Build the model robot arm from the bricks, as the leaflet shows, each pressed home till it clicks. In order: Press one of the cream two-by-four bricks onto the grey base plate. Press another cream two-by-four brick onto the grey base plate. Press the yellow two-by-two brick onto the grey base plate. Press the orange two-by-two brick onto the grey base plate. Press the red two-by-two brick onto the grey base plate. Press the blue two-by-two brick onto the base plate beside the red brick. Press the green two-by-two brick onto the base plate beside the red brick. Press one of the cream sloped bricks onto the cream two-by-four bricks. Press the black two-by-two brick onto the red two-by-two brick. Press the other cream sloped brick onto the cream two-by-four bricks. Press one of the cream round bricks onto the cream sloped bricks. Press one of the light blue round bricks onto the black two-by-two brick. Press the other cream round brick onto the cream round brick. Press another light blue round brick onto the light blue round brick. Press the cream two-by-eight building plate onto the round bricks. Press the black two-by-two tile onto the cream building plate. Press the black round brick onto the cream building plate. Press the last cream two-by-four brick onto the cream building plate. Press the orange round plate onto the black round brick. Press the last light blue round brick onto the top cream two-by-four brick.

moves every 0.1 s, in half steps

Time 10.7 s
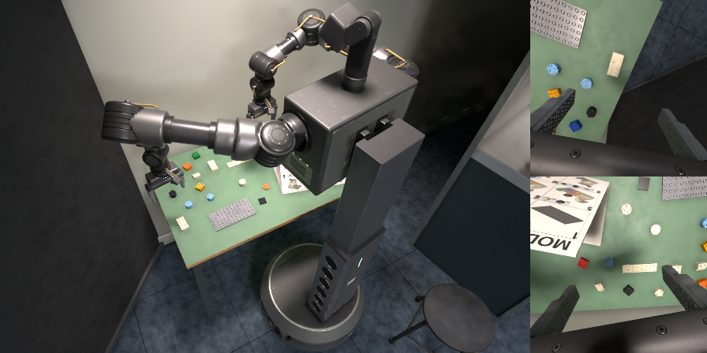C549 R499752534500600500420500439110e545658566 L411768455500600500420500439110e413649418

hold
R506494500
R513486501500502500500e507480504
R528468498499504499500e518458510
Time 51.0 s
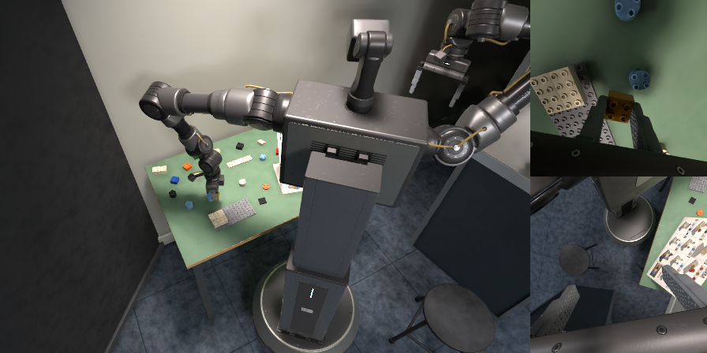C549 R628665469488598482416500555110e693604446 L451807481500600500496500600030e414685488

L572500422501450499500
L571502427500452500500
L566506435500456500500e524564506
L548522452500466500500e527564503
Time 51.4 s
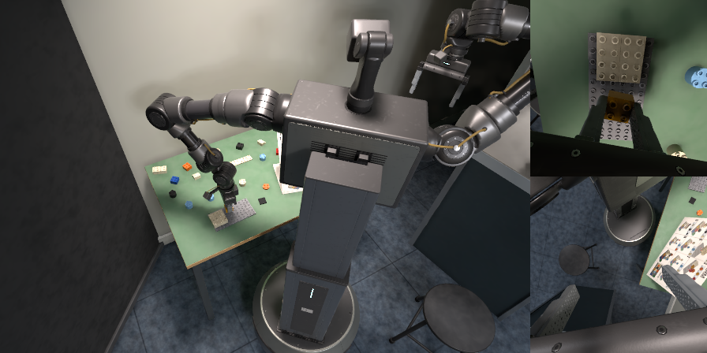C549 R628665469488598482416500555110e693604446 L466808466500600500461500592030e417697488

L534538468500476500500
L516538482499488499500
L504528493
L499514499500500500500
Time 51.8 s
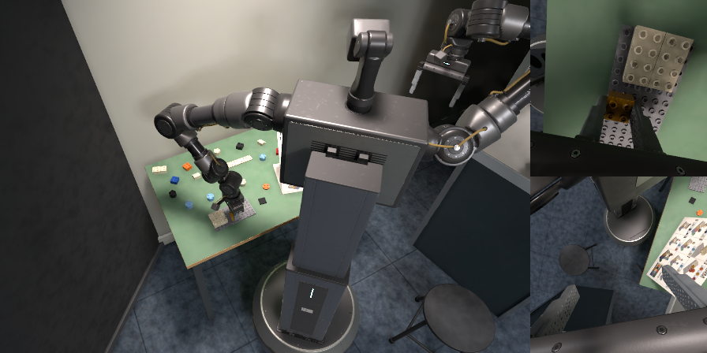C549 R628665469488598482416500555110e693604446 L471815462500600500451500587030e421706488

hold
hold
L501504499
L503510500500498500500
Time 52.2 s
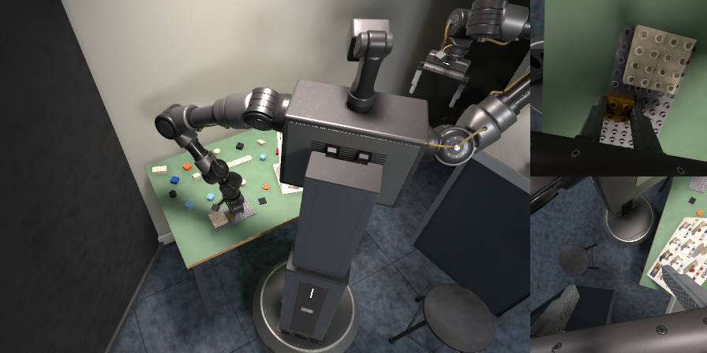C549 R628665469488598482416500555110e693604446 L471816461500600500451500587030e422707488

L501510499
hold
L503502500
L506500500
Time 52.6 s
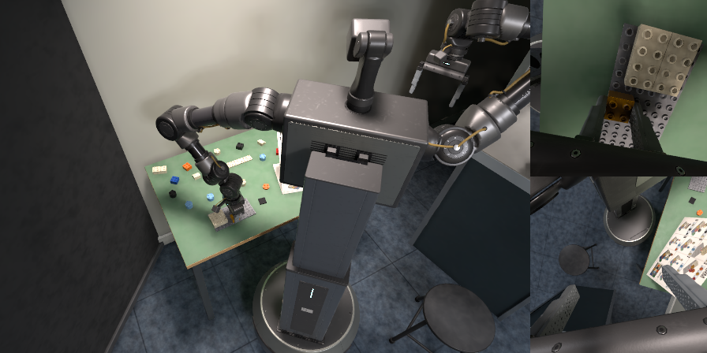C549 R628665469488598482416500555110e693604446 L471817461500600500450500587030e422708488

L503500497
hold
L497500500
L496500504
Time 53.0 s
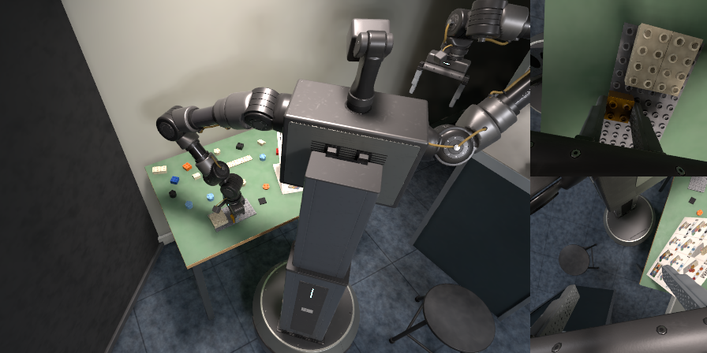C549 R628665469488598482416500555110e693604446 L471817461500600500450500587030e422708488

L496502504
L497502500
L500502497
L501502499
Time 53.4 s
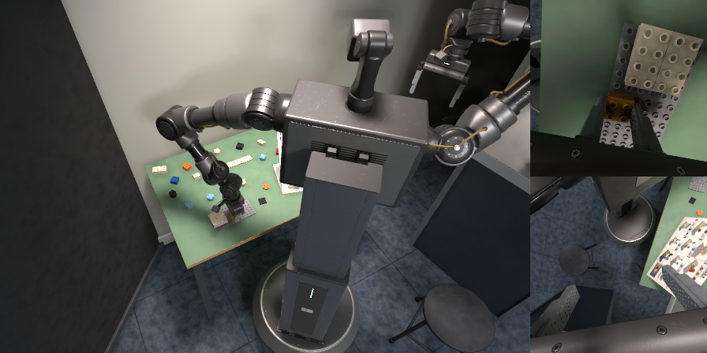C549 R628665469488598482416500555110e693604446 L471817461500600500450500587030e422708488

L504508498
L503514500
L503516500
L501512499
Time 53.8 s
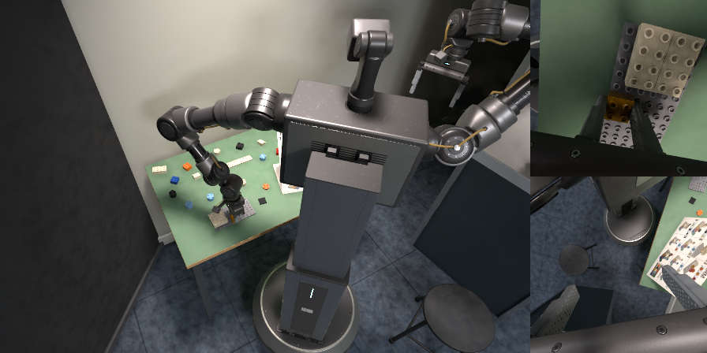C549 R628665469488598482416500555110e693604446 L471818461500600500450500587030e423708488

hold
hold
L501506499
L501502499500500500517
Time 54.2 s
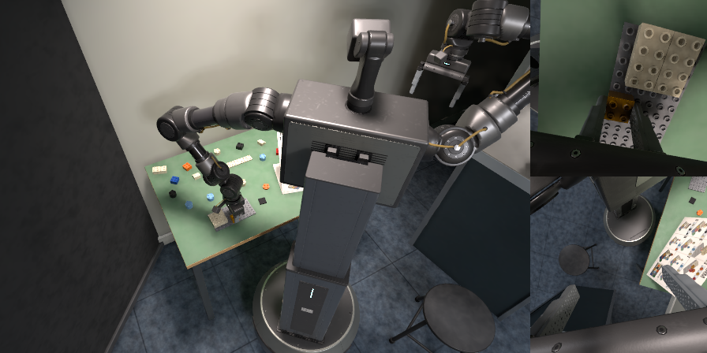C549 R628665469488598482416500555110e693604446 L471818461500600500450500587030e423708488

L501500499
hold
hold
hold
hold
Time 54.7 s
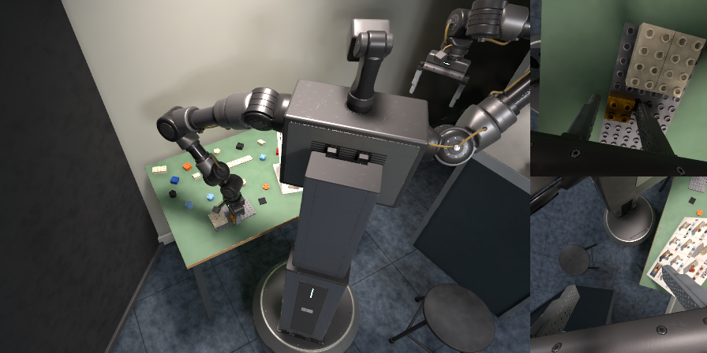C549 R628665469488598482416500555110e693604446 L471818461500600500450500587047e423709488

L500486500
L499470504500500500507
L491452513500498500500
L480446525500496500500
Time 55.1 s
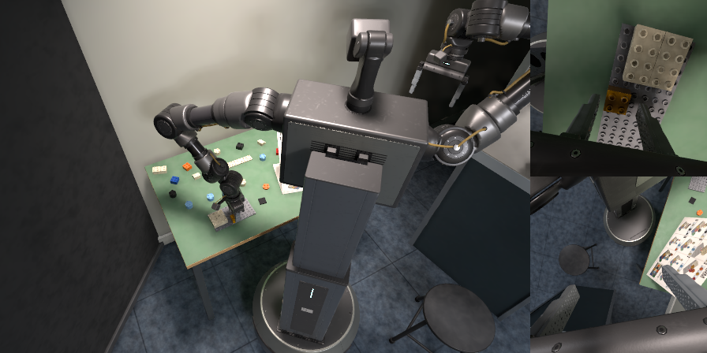C549 R628665469488598482416500555110e693604446 L470812462500600500450500587054e420704487

L462460549500494500500
L443480573500492500500
L430494588500490500500
L427498591499490499500
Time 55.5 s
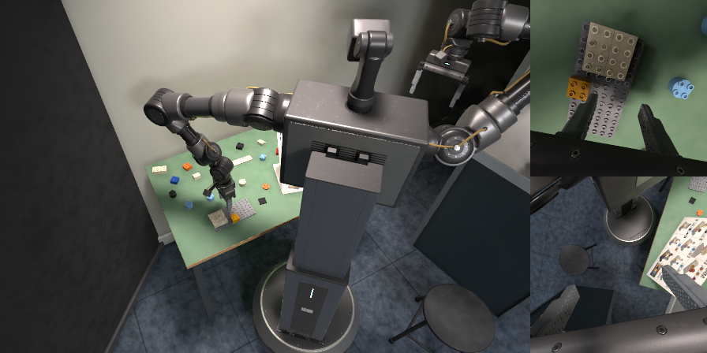C549 R628665469488598482416500555110e693604446 L459807476500600500445500584054e415689488

L430500588500490500500
L427500588500488500500
L426500586500488500500
L426500586500490500500
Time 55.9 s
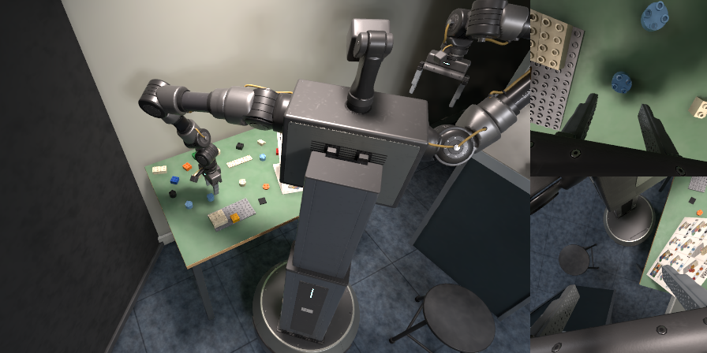C549 R628665469488598482416500555110e693604446 L444807495500600500438500579054e413681488

L426500589500490500500
L427500593500490500500
L433500590501490501500
L433500590501490501500
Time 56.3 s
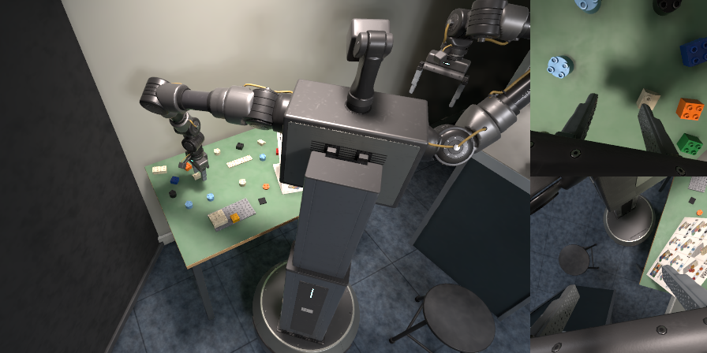C549 R628665469488598482416500555110e693604446 L428807514501600500433500574054e414681490

L431498589499490501500e517514532
L430498585499490501500
L438502576501490501500
L450510560501492501500
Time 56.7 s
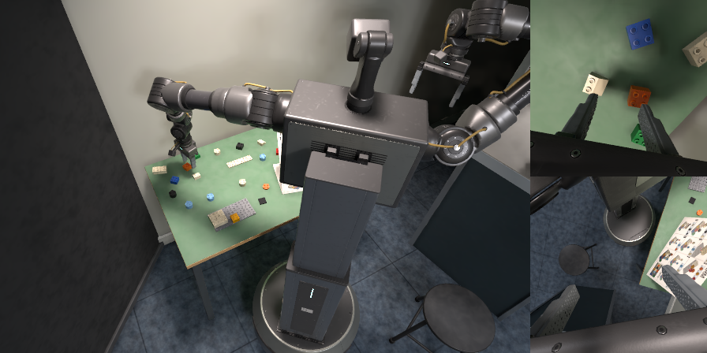C549 R628665469488598482416500555110e693604446 L413807531501600500427501569054e418685497

L470516537
L485518516501498501500
L495514503
hold
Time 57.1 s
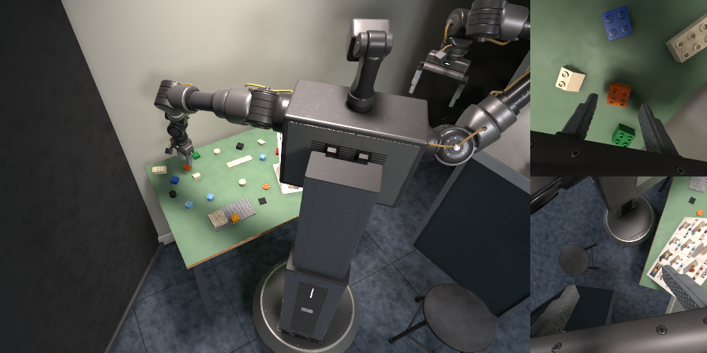C549 R628665469488598482416500555110e693604446 L409810536500600500426500567054e421690500

hold
hold
L500508500
L500520500
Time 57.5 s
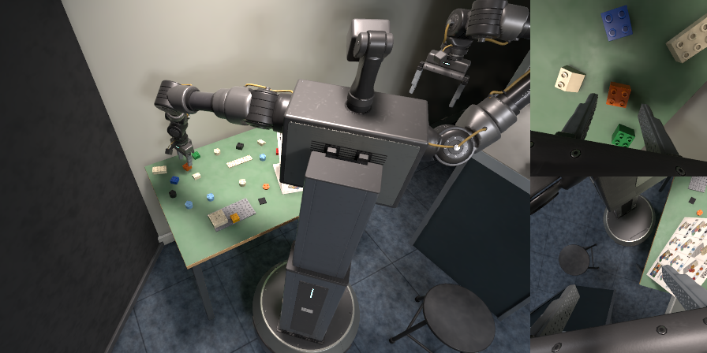C549 R628665469488598482416500555110e693604446 L409810536500600501426500567054e421690500

L501534499
L501540499
L500532500
L499520499
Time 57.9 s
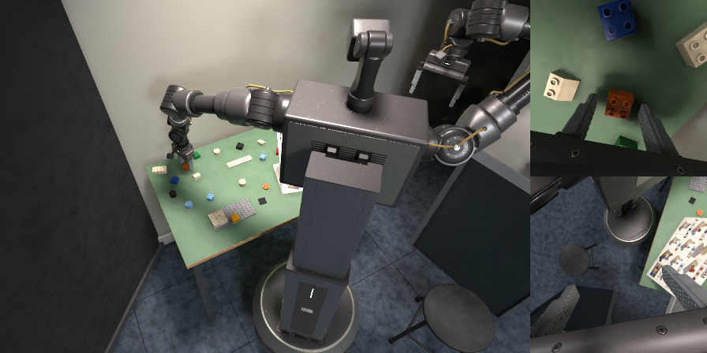C549 R628665469488598482416500555110e693604446 L409818536500600500426500567054e425697502

L500510500
hold
L501500499
L501498499500500500460
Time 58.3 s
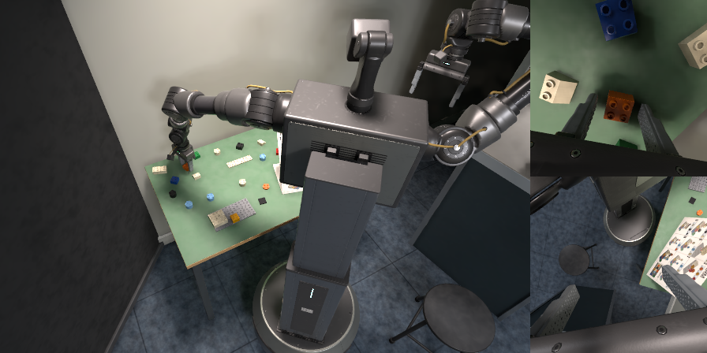C549 R628665469488598482416500555110e693604446 L409819536500600501426500567054e425698502

L500500500500500500460
L500500500500500500460
L500500500500500500460
hold
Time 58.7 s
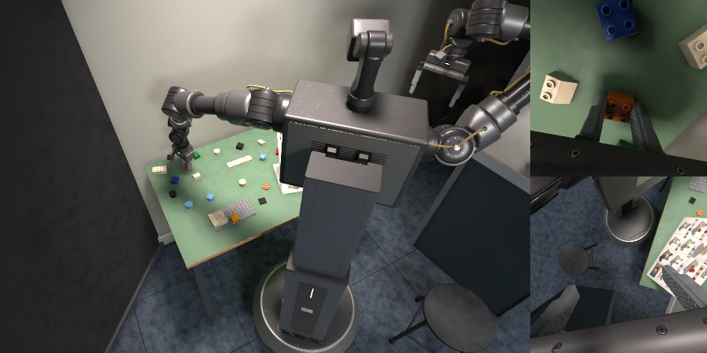C549 R628665469488598482416500555110e693604446 L409819536500600501426500567030e425698502

hold
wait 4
L501488499
L503476497
L505458494
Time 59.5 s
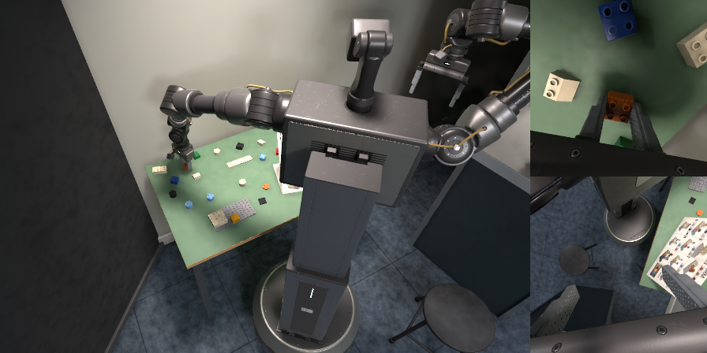C549 R628665469488598482416500555110e693604446 L409817536500600501426500567030e424696502

L515448484499502499500
L532456461499506499500
L549476442500510500500
L561488429500510500500
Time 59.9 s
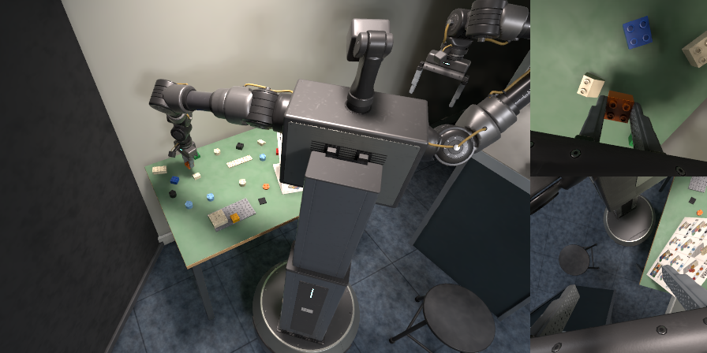C549 R628665469488598482416500555110e693604446 L415809529500600500428500570030e417686495

L565494424499510499500
L569498422499512499500
L575502419499512499500
L572502419500512500500
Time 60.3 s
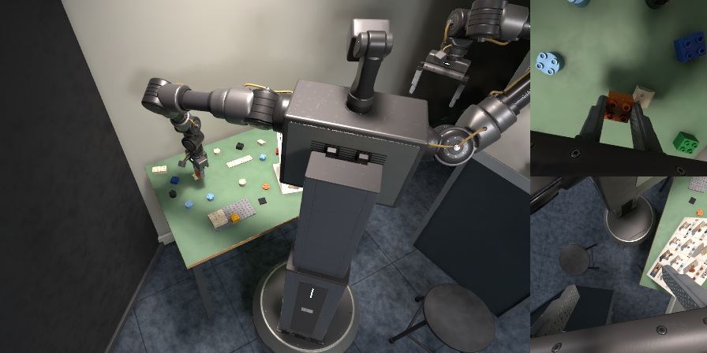C549 R628665469488598482416500555110e693604446 L431808512500600500435500576030e414682490

L568500418500512500500
L569496420500512500500
L571494421500512497500e501508499
L573496421500512497500e506516505
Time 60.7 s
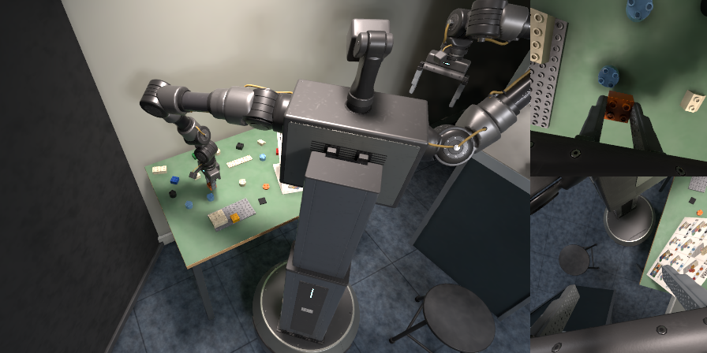C549 R628665469488598482416500555110e693604446 L445807495500600500442500581030e414683489

L572500422500512500500
L566504423500510500500
L556508432499510499500
L541522448499508499500
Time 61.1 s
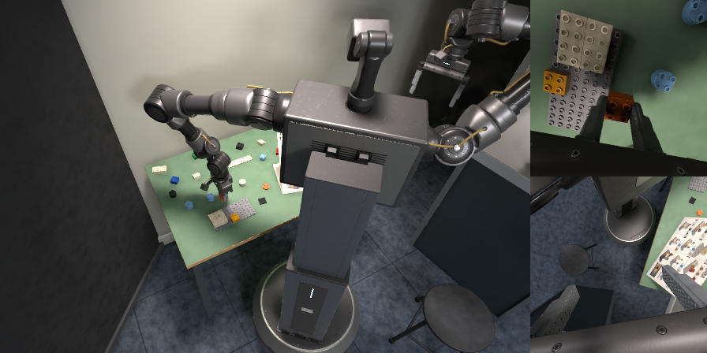C549 R628665469488598482416500555110e693604446 L459808480500600500448500585030e416690490

L526536467500506500500
L513536485
L505526494
L501514499
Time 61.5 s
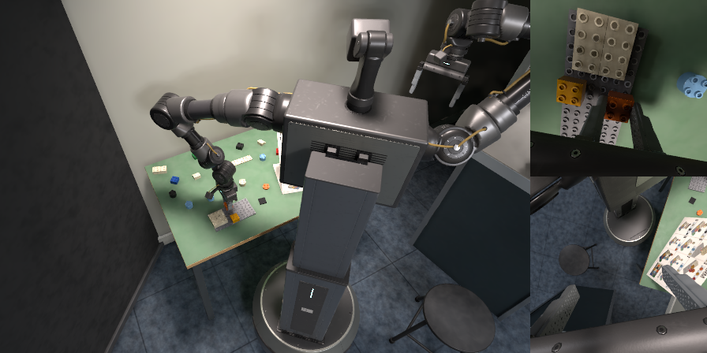C549 R628665469488598482416500555110e693604446 L463815475500600500450500587030e419698491

hold
hold
hold
L499502499
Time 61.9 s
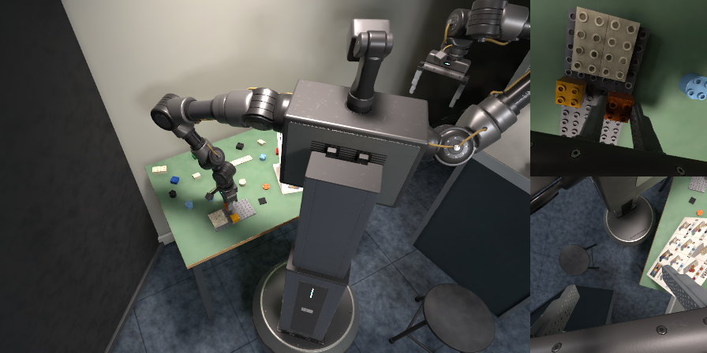C549 R628665469488598482416500555110e693604446 L463815475500600500450500587030e419698491

L496506499
L497508500
L499506499
L500502497
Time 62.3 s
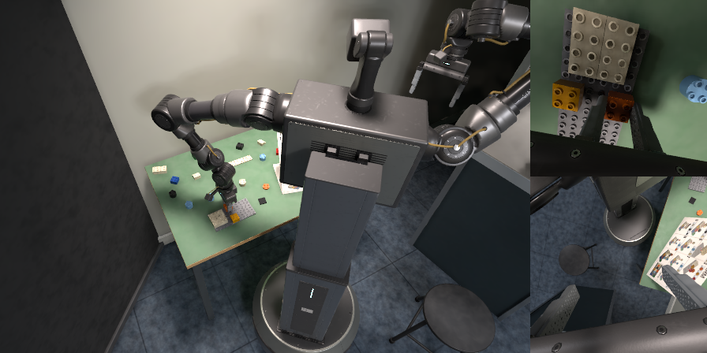C549 R628665469488598482416500555110e693604446 L463817475500600500450500587030e419699491

L498500496
L499502499
L497502503
L503502503
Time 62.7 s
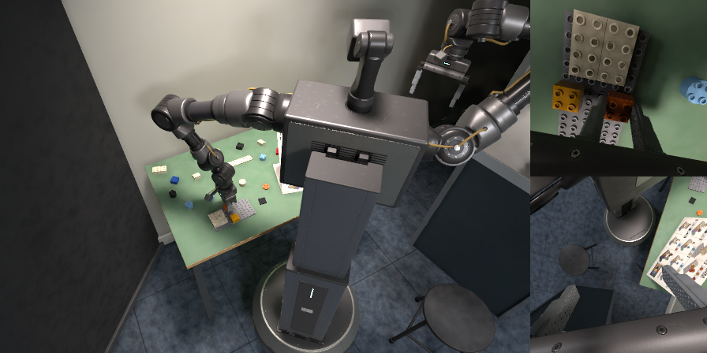C549 R628665469488598482416500555110e693604446 L462817475500600500450500587030e419699491

L507502501
L506502503
L499502504
L497500503
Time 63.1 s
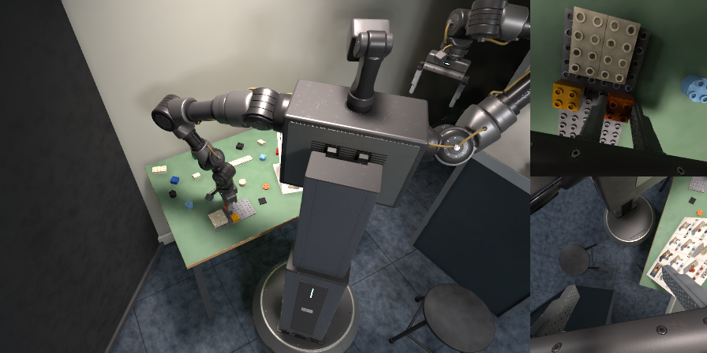C549 R628665469488598482416500555110e693604446 L463817475500600500450500587030e420699491

L497502497
L498508496
L500514497
L500514497
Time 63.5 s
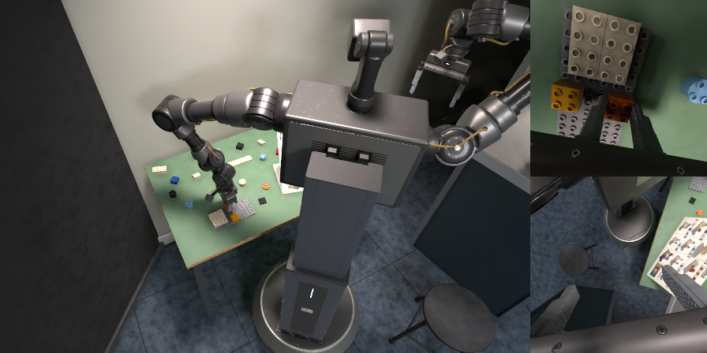C549 R628665469488598482416500555110e693604446 L463818475500600500450500587030e420700491

L500512497
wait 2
L500506500
L500502500500500500517
hold
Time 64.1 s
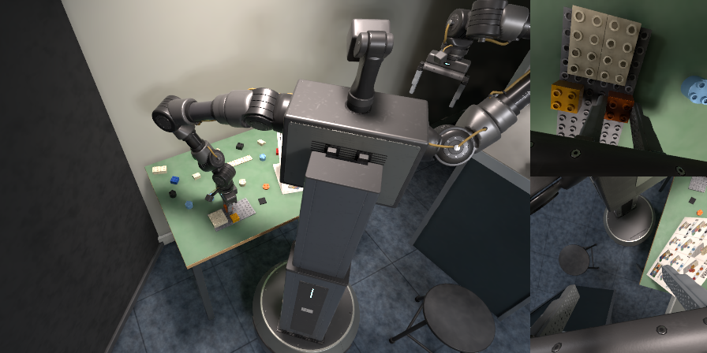C549 R628665469488598482416500555110e693604446 L463818475500600501450499587031e420700491

hold
hold
hold
hold
L500484500
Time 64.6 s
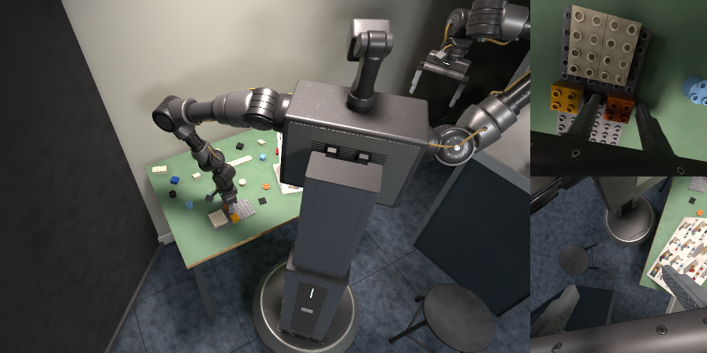C549 R628665469488598482416500555110e693604446 L463818475500600500450500587047e420700491

L500470503500500500507
L507456517500502500500
L515450535500506500500
L529462561499510499500
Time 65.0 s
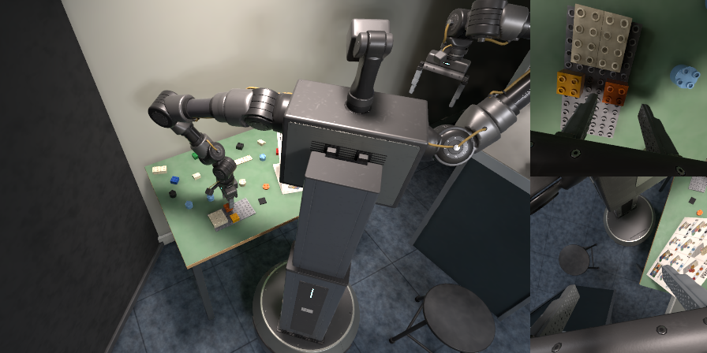C549 R628665469488598482416500555110e693604446 L464810479500600501452499588054e418694491

L542482585499514499500e524500548
L548494599499516501500
L548496605500516503500
L550500606500516500500
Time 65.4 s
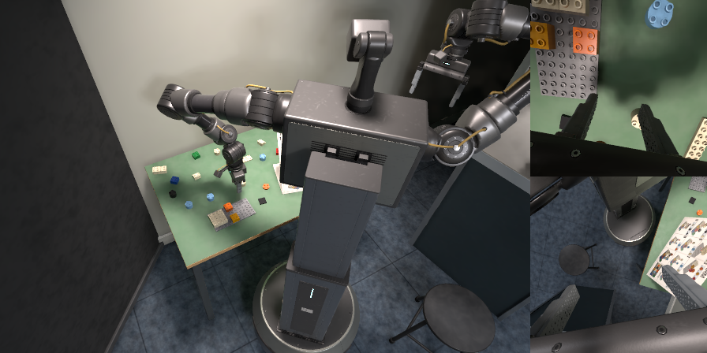C549 R628665469488598482416500555110e693604446 L473807499500600500462500593054e424695502

L548502605500516500500
L548500605500516500500
L548496605499516501500e559508563
L548496605499518501500e562504563
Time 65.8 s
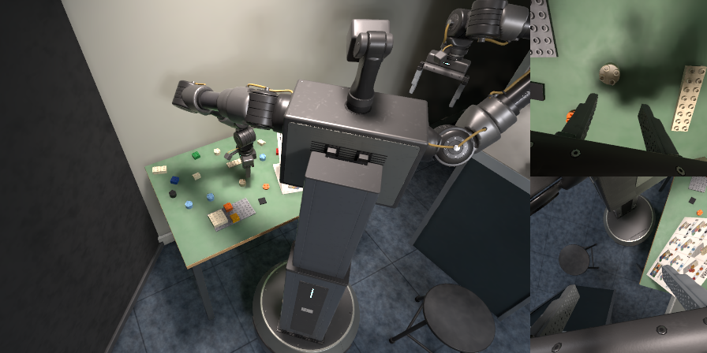C549 R628665468488598482416500555110e693604446 L483807521500600500473500596054e434698514

L548498605501518501500e560504556
L550500601501516501500e562508550
L554498599500516500500e568506550
L563498594500516500500e578506551
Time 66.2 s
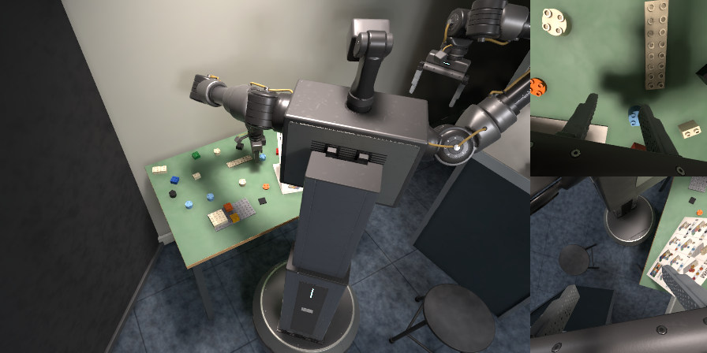C549 R628665469488598482416500555110e693604446 L494806543500600500486500599054e448699526

L573498586501516501500e586506550
L588498573501518501500e590506546
L594500557500518500500e596510540
L589506539500514500500e589514529
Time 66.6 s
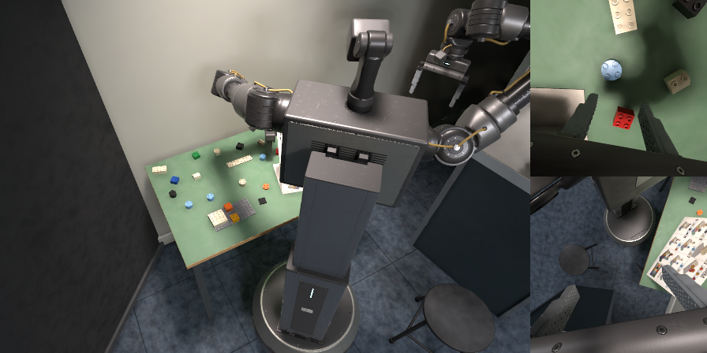C549 R628665469488598482416500555110e693604446 L511806559500600499499501600054e467701536

L572512527501510501500e575512518
L545518516503506500500
L517520508501504499500
L503514500
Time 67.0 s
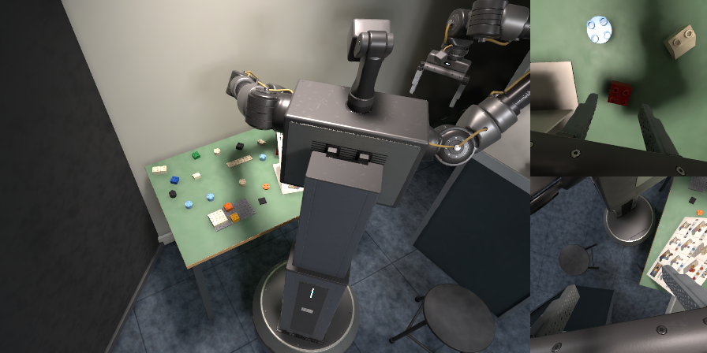C549 R628665469488598482416500555110e693604446 L522810563500600500504500600054e479704539

hold
hold
hold
L499508499
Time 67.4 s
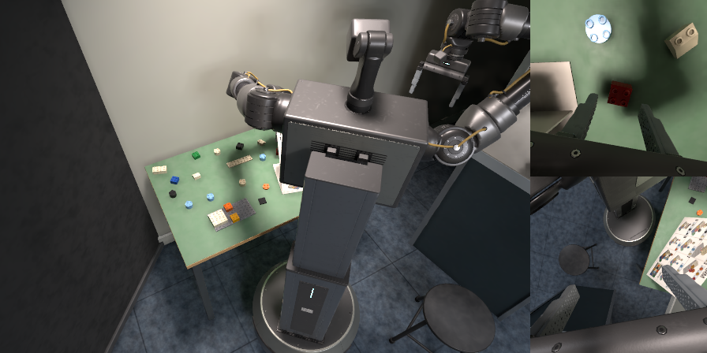C549 R628665469488598482416500555110e693604446 L522810563500600500504500600054e479704539

L496520499
L497534500
L497540500
L500534500
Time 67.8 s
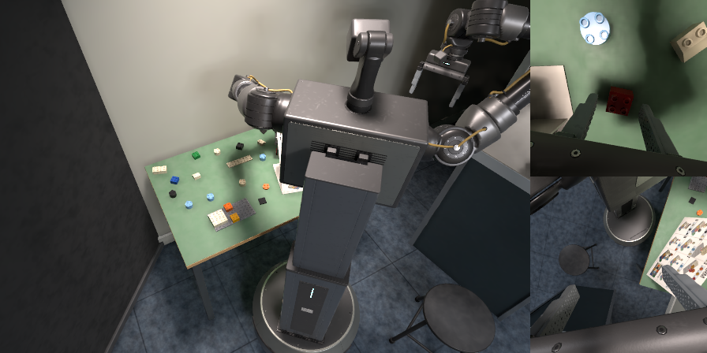C549 R628665469488598482416500555110e693604446 L521817563500600500504500600054e481708537

L500522500
hold
hold
hold
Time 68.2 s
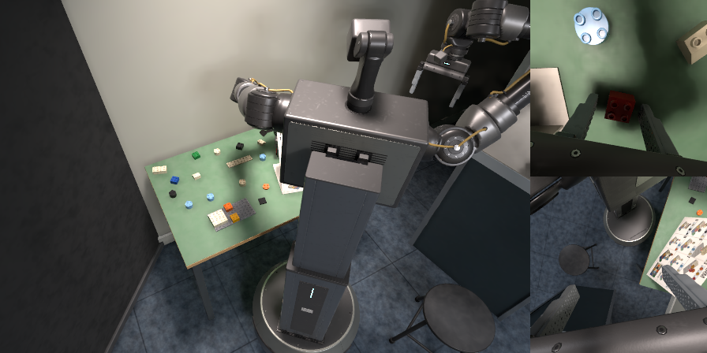C549 R628665469488598482416500555110e693604446 L521819563500600500504500600054e483710537

L500500500500500500460
L500500500500500500460
L500500500500500500460
L499500499500500500460
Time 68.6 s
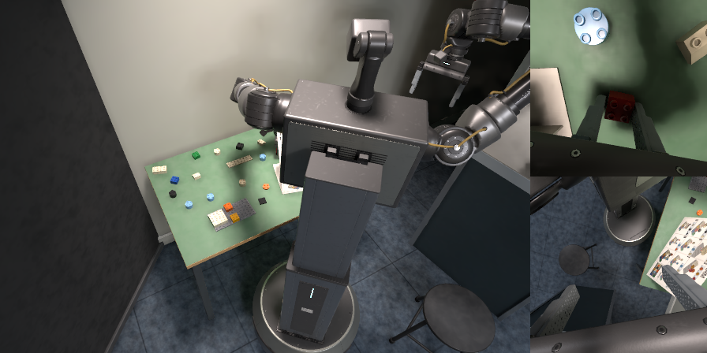C549 R628665469488598482416500555110e693604446 L521820563500600500504500600031e483710537

L499500499500500500465
hold
L500500500
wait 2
L501488501
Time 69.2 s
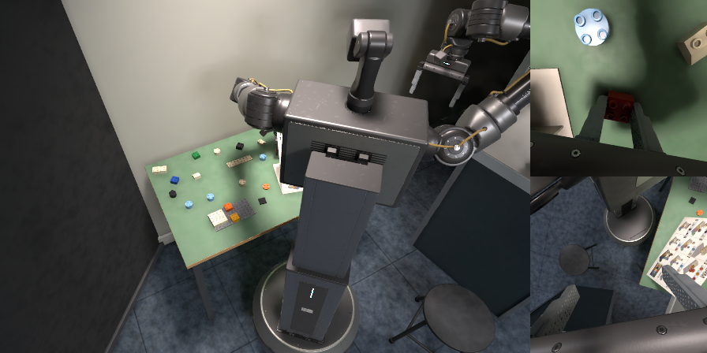C549 R628665469488598482416500555110e693604446 L521819563500600500504500600030e483710537

L500472500
L488452495500498500500
L469442486500494500500
L442454472500490500500
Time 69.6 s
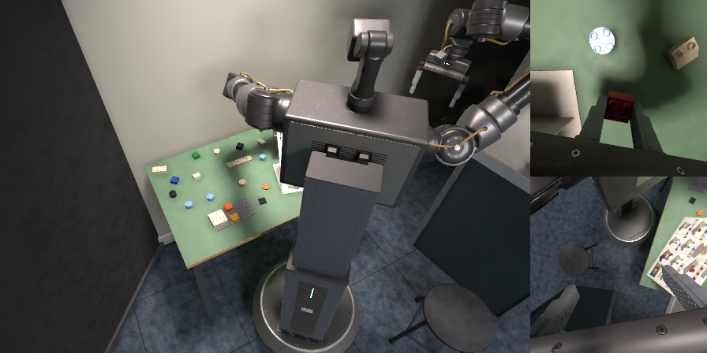C549 R628665469488598482416500555110e693604446 L519811562500600500502500600030e475705537

L421470459499486501500
L413484441499484501500e406476470
L417490428499484499500
L430496413499484499500
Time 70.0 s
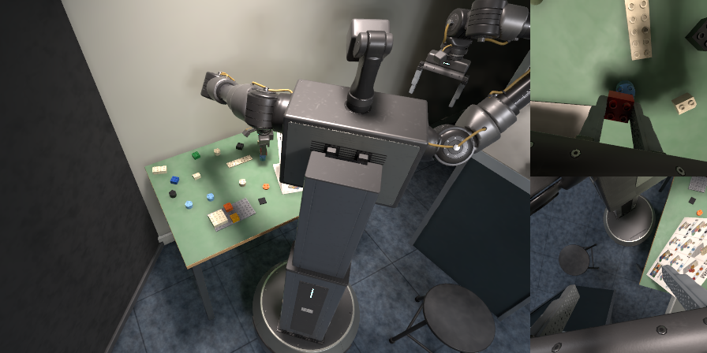C549 R628665469488598482416500555110e693604446 L499806548500600500490500599030e456700531

L442498403500482500500
L453498396500482500500
L461498396500484500500
L463502392499484501500e451500456
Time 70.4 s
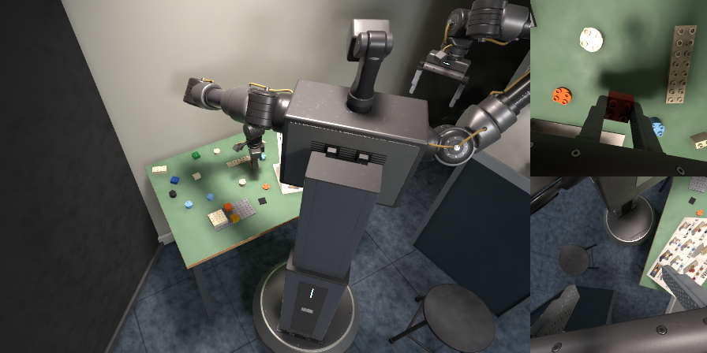C549 R628665469488598482416500555110e693604446 L490806526500600501477499597030e441700520

L464502393499484499500e455496457
L464502396499484499500
L464502393499482499500
L467500393500482500500
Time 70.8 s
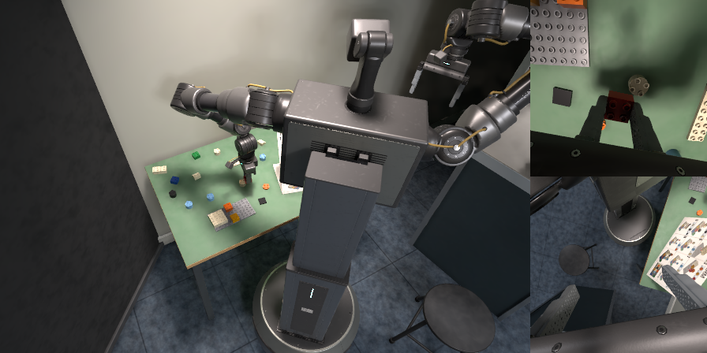C549 R628665469488598482416500555110e693604446 L483806503500600500465500594030e431699510

L465498391500484500500
L465500391500484500500
L469502397500484500500
L474510412500486500500
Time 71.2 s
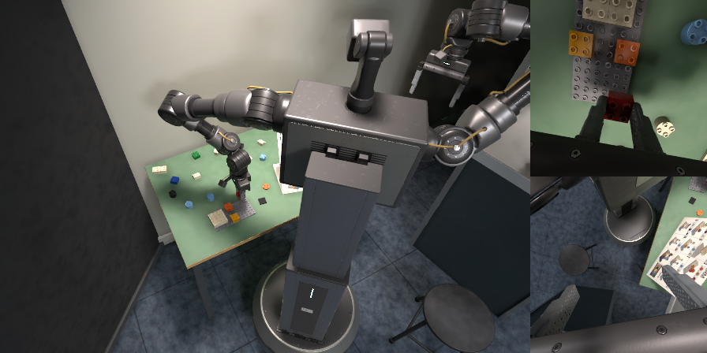C549 R628665469488598482416500555110e693604446 L476806481499600500454500589030e423699498

L478518429500488500500
L488522460e493510481
L495520482e503510494
L501512496e503506500
